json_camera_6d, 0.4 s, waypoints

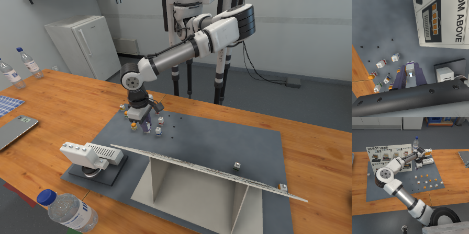R -115 36 639, 8 70 71, -31 69 -65, 21. Base. Camera 591, -8 -71 -70
{"arm": {"position": [-0.115, 0.036, 0.639], "rotation": [0.947, 0.170, -0.274, -0.313, 0.689, -0.654], "gripper": 0.021}, "base": [0.000, 0.000, 0.000]}

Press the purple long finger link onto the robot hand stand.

{"arm": {"position": [-0.225, 0.087, 0.535], "rotation": [0.953, 0.151, -0.262, -0.291, 0.686, -0.667], "gripper": 0.000}, "base": [0.000, 0.000, 0.000]}
